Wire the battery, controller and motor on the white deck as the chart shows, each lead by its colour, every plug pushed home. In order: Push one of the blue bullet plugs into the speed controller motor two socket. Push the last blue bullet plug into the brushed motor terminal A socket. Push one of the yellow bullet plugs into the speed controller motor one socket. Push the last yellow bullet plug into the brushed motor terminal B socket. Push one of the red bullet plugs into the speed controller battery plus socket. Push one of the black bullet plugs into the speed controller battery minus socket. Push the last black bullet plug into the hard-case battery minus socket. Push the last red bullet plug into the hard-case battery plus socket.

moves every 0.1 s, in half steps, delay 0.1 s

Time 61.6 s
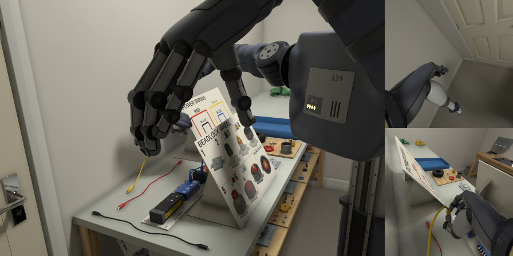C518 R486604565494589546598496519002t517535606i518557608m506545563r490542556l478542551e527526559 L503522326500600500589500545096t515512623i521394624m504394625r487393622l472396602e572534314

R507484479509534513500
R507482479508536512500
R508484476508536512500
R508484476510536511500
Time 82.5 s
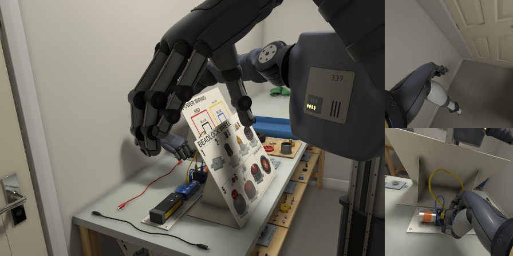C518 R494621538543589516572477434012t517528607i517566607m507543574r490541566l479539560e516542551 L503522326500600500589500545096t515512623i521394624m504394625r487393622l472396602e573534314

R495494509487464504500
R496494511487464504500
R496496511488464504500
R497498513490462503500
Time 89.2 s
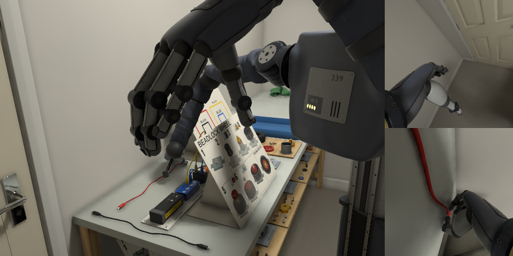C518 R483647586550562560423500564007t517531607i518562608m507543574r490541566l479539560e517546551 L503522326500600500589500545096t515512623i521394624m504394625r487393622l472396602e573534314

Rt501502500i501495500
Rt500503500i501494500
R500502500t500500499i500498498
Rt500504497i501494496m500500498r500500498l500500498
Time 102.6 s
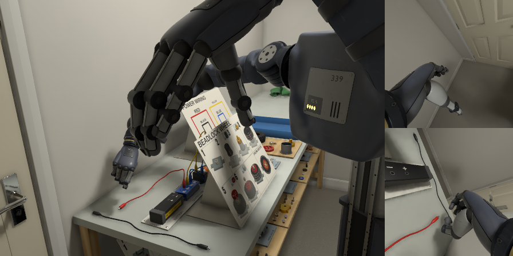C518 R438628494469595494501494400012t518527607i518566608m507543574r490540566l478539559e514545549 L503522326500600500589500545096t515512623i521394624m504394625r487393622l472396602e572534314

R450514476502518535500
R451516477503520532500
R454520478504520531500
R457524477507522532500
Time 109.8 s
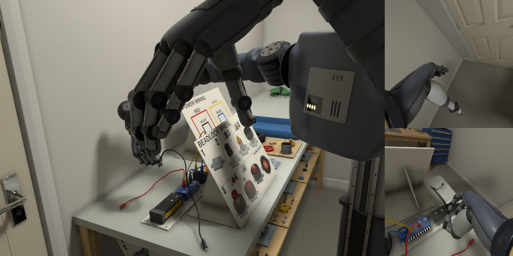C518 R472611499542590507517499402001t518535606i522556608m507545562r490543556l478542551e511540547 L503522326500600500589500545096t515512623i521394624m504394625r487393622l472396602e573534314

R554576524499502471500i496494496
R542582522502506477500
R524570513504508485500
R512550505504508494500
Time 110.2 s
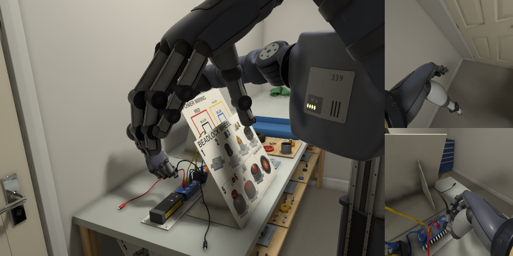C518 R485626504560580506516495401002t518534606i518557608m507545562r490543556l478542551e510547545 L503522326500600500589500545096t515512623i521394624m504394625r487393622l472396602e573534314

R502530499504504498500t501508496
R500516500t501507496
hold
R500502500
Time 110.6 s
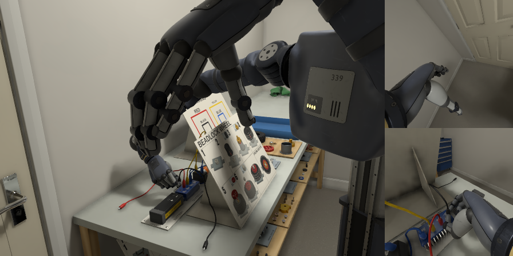C518 R486634505563577505513496401002t518534606i518557608m507545562r490543556l478542551e509552542 L503522326500600500589500545096t515512623i521394624m504394625r487393622l472396602e573534314

hold
hold
R502498499499500503500
R504498498498500510500
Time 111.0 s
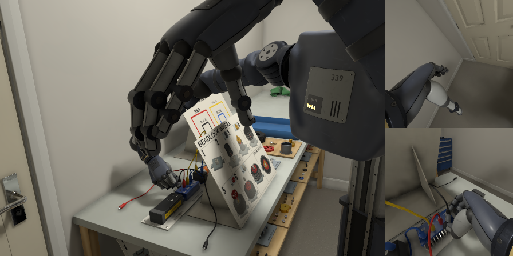C518 R486634505563578505513496401002t518534606i518557608m507545562r490543556l478542551e509552542 L503522326500600500589500545096t515512623i521394624m504394625r487393622l472396602e573534314

R507500496497500517500
R505502497498500514500
R502506499
R499508498
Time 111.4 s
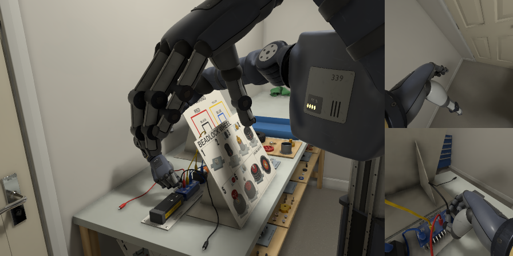C518 R487634504556583504513496401002t518534606i518557608m507545562r490543556l478542551e511549545 L504522326500600500589500545096t515512623i521394624m504394625r487393622l472396602e573534314

R499510498
R500510500
R500508500
R500504500
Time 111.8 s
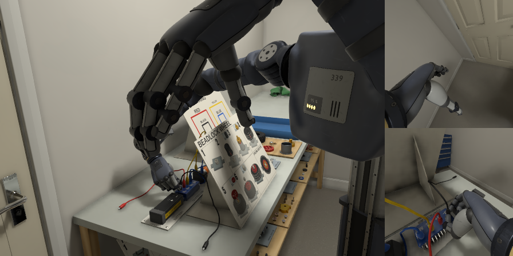C518 R487636504556583504513496401002t519534606i518557608m507545562r490543556l478542551e511550545 L503522326500600500589500545096t515512623i521394624m504394625r487393622l472396602e573534314

R502502499
Rt500509495i501491496
Ri501492496
Rt500510495i502491495
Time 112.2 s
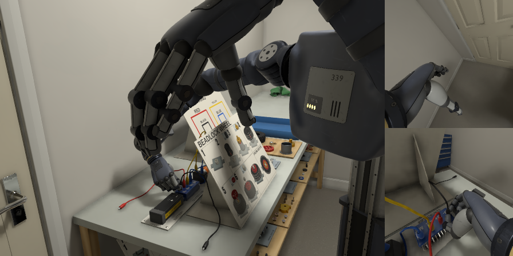C518 R487637504556583504513496401002t519534606i518557608m507545562r490543556l478542551e511550544 L503522326500600500589500545096t515512623i521394624m504394625r487393622l472396602e573534314

R500502500t501513493i503488493
R497506499t501517490i503484490
R497512499t502519488i504483488
R497516499t501520488i504482488
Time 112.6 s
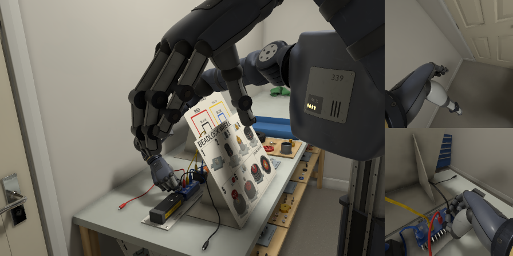C518 R487637504556583504513496401002t519534606i519557608m507545562r490543556l478542551e511551544 L504522326500600500589500545096t515512623i521394624m504394625r487393622l472396602e573534314

R499518498
R502520499
R502520499
hold
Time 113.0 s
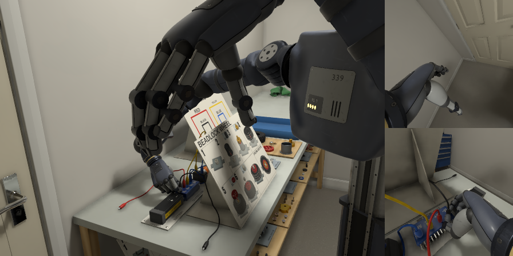C518 R486639504556583504513496401002t520534606i519557607m507545562r490543556l478542551e510552543 L504522326500600500589500545096t515512623i521394624m504394625r487393622l472396602e573534314

R502516499500500500500
hold
hold
R504508498
R503502496
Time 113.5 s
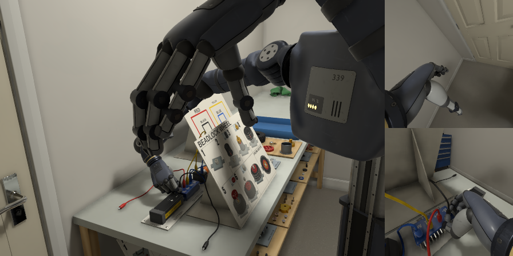C518 R486639504556583504513496401002t520534606i519557607m507545562r490543556l478542551e510553543 L504522326500600500589500545096t515512623i521394624m504394625r487393622l472396602e573534314

R503498496
R503494496
R503494496i504482487
hold
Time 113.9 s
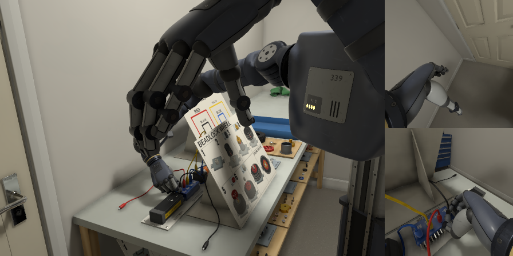C518 R486639504556583504513496401002t519534607i519556608m507545562r490543556l478542551e510552543 L503522326500600500589500545096t515512623i521394624m504394625r487393622l472396602e573534314

hold
R501500497t500511494i502490494
R501502497t501500500i500499500
R496494497t500498500i500501500
R492486497498498501500t500497500i500503500
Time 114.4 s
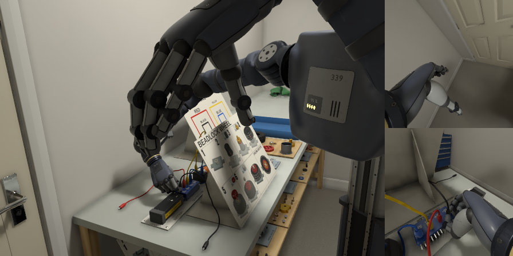C518 R486639504556583504513496401002t519534607i518556608m507545562r490543556l478542551e510552543 L503522326500600500589500545096t515512623i521394624m504394625r487393622l472396602e573534314

R487476497t500496501i500504500
R483470497497496504500t499493500i499509499m500499503r500499502l500499501
R473460495492488511500t499496500m500499506r500497503l501497503
R465454493484480517500t499499499r500499505l500499504
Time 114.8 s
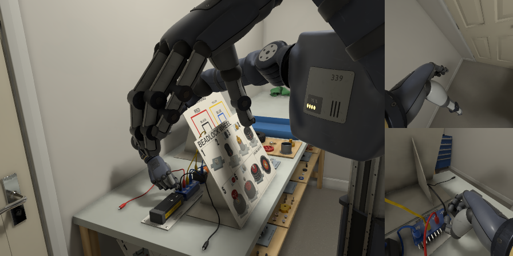C518 R484634503555584504515495401009t519529607i518561608m507545563r490543556l478542551e510550544 L503522326500600500589500545096t515512623i521394624m504394625r487393622l472396602e573534314

R469458486480476519500t499501499m499500506r500499503l501498504e488484495
R475468481480476519500m499500506r499501505l501499506
R482476473480476519500r500499505
R489482470480476519500m500499503r500499505
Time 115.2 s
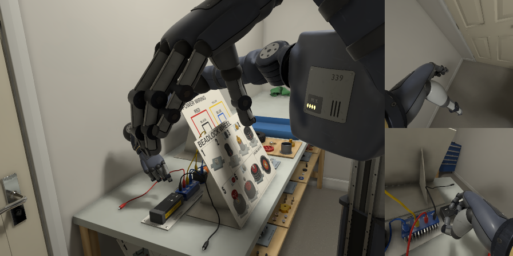C518 R477626501543591500532485406013t518528606i517566607m506544571r490541561l479539556e508547543 L503522326500600500589500545096t515512623i521394624m504394625r487393622l472396602e573534314

R496486464478476520500m500500502
R501490462478476520500
R507494461480476519500m500500501
R513498458480476519500
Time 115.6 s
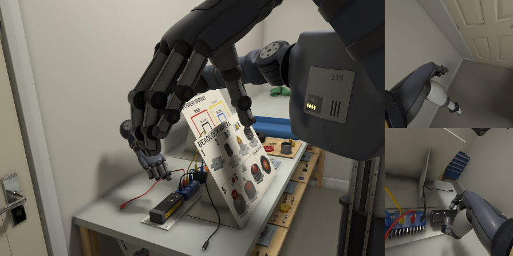C518 R475623492528596491553477418013t518528606i517567607m506544574r490540566l479539559e508547543 L503522326500600500589500545096t515512623i521394624m504394625r487393622l472396602e573534314

R517500454480476519500
R518502451480476519500
R522504449478476520500
R525506447478476520500
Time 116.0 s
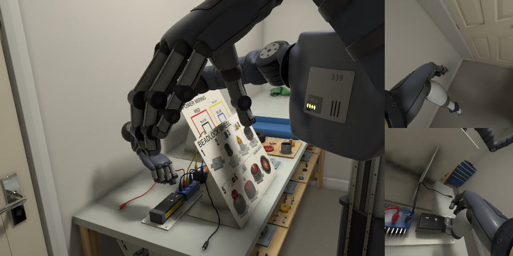C518 R478623483518597483568475431012t518528606i517567607m506543574r490540566l479539559e508547542 L503522326500600500589500545096t515512623i521394624m504394625r487393622l472396602e573534314

R531510445480476519500
R534510443480476519500
R536512442480476519500
R536516442480476519500
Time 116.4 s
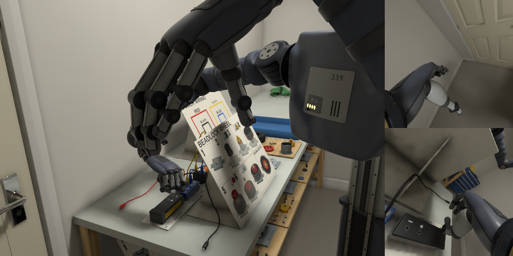C518 R484625469507595469584477451012t518528606i517567607m506543574r490540566l479539559e508550541 L503522326500600500589500545096t515512623i521394624m504394625r487393622l472396602e573534314

R540518440479478517500
R541518439479478517500
R543520438480476519500
R545524438480476519500
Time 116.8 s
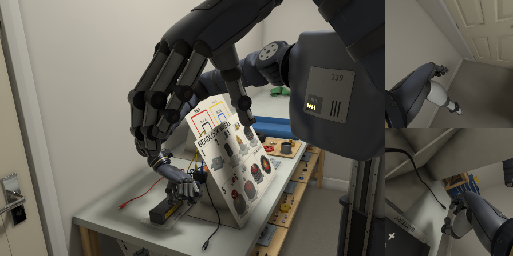C518 R492629455501590456594484469012t518528606i517567607m506543574r490540566l479539559e507555538 L503522326500600500589500545096t515512623i521394624m504394625r487393622l472396602e573534314

R546528439480476519500
R544530440479478517500
R540530446481480516500
R535530458485482514500
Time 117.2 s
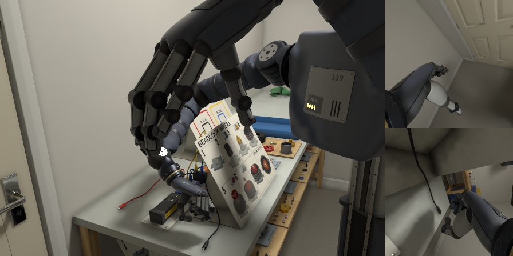C518 R501634443498583445599492485012t518528606i517567607m506543574r490540566l479539559e506560534 L503522326500600500589500545096t515512623i521394624m504394625r487393622l472396602e573534314

R522526473489488510500e496518482
R513522485494494505500
R505512493
hold
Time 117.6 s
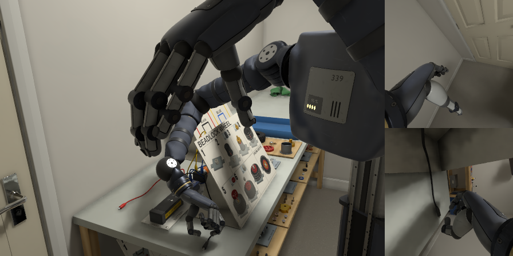C518 R506640436498578438600499495012t518528606i517567607m506543574r490540566l479539559e505565530 L503522326500600500589500545096t515512623i521394624m504394625r487393622l472396602e573534314

R499502503500500500500
hold
R500500500
hold
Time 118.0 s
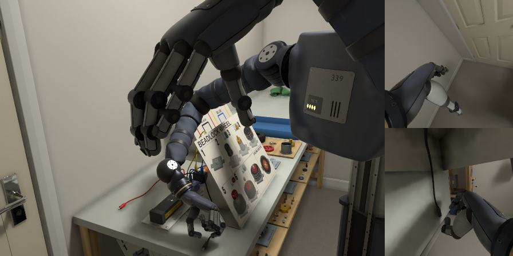C518 R506640436498578438600499495012t518528606i517567607m506543574r490540566l479539559e505565530 L503522326500600500589500545096t515512623i521394624m504394625r487393622l472396602e572534314

R500500500
R501506502
R499512503
R499518503500502500500
R500520500
R500522500
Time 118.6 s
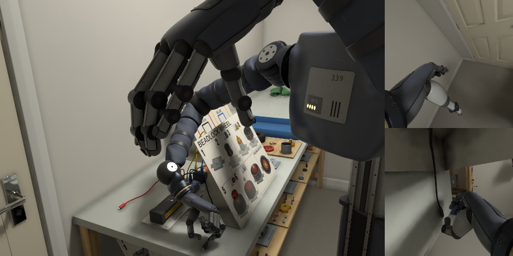C518 R506643436497578438600499495012t518528606i517567607m506543574r490540566l479539559e506567529 L503522326500600500589500545096t515512623i521394624m504394625r487393622l472396602e573534314

R500522500
R501518502
R501512502
R502506499
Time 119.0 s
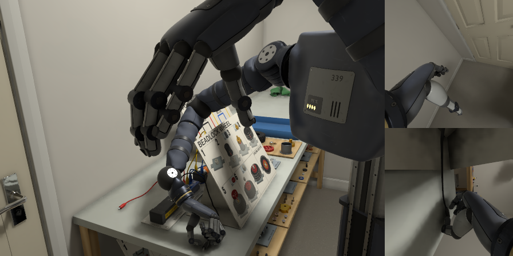C518 R506647436497578438600499495012t518528606i517567607m506543574r490540566l479539559e506569528 L503522326500600500589500545096t515512623i521394624m504394625r487393622l472396602e573534314

hold
R500500500
hold
Rt500504500i500496500
hold
Rt500504500i500495500
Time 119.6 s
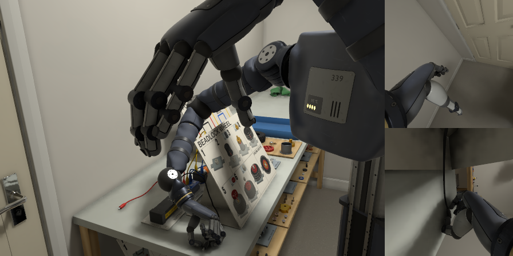C518 R506648436497578438600499495010t517529606i517565608m506543574r490540566l479539559e506569528 L503522326500600500589500545096t515512623i521394624m504394625r487393622l472396602e573534314

Ri500495500
Rt500502500
Ri500495500
Rt500502500i500495500
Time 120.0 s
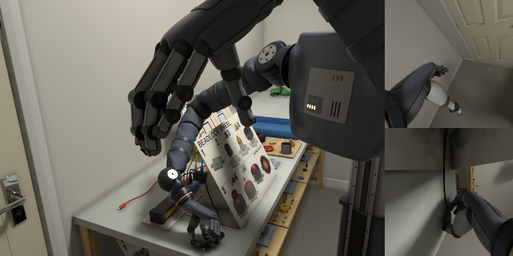C518 R506648436497578438600499495005t517532606i518561608m506543574r490540566l479539559e506569528 L503522326500600500589500545096t515512623i521394624m504394625r487393622l472396602e573534314

Rt500503500
Rt500499500i500499500
Rt501503498i501497498m500500499r500500499l500500499
Rt501507496i501493496m500500497r500500497l500500498
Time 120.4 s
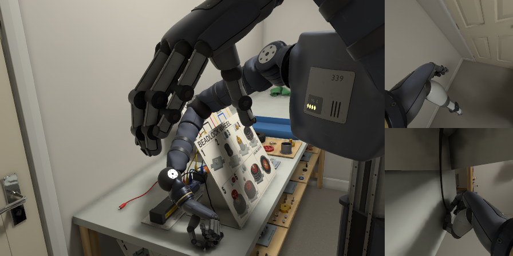C518 R506648436497578438600499495002t517533607i518558608m506543574r490540566l479539559e506569528 L504522326500600500589500545096t515512623i521394624m504394625r487393622l472396602e573534314

Rt501510495i502491495l501500497
Rt501505498i501495498m500500497r500500497
Rt501504499i501496499m500500497r500500497l501501497
Rm500500497r500500497
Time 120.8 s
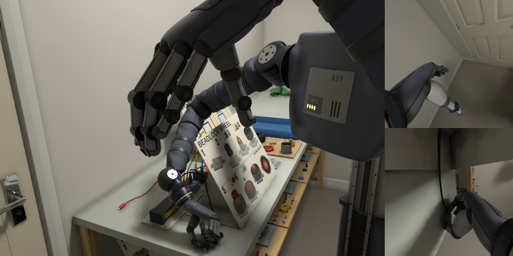C518 R506648436497578438600499495001t517534606i519557607m506543571r490540563l479539557e506569528 L503522326500600500589500545096t515512623i521394624m504394625r487393622l472396602e573534314

Rm500500497r500500497l500500498
Rt501505497i501495497m500500497r500500497l500500498
R498498501t501508496i501493496m500500497l500500498
R494486505503502496500t502512494i502489494m500500497r500501498l500501498
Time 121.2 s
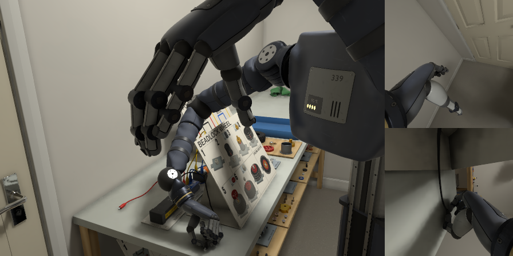C518 R506648437497578438600499495001t518534606i519557607m506543566r491540559l479540553e506569528 L503522326500600500589500545096t515512623i521394624m504394625r487393622l472396602e573534314

R487472511505506493500t501509495i501492496m500500497
R482464518513512485500t501507496i500494497m500501498r499501498l500501499
R478464524518518478500m500501498r499501499l500501499
R476466528519522475500m500501499
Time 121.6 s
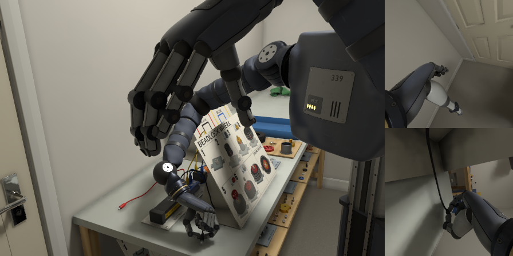C518 R503642440500582443599492488001t518534606i519557608m506544564r490541557l479541552e506566529 L503522326500600500589500545096t515512623i521394624m504394625r487393622l472396602e573534314

R477472529519522475500r500502499l500501499
R478476529521520474500
R479480530521520474500
R479480530521522474500
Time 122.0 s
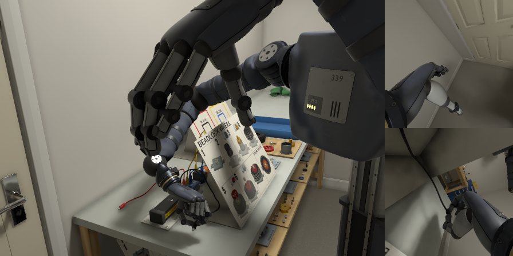C518 R498636446508589455593477470002t518534606i518557607m506545563r490543556l478542551e505562531 L503522326500600500589500545096t515512623i521394624m504394625r487393622l472396602e573534314

R479482530520522477500
R480484532520522477500
R481486534521522474500
R481486534521522474500
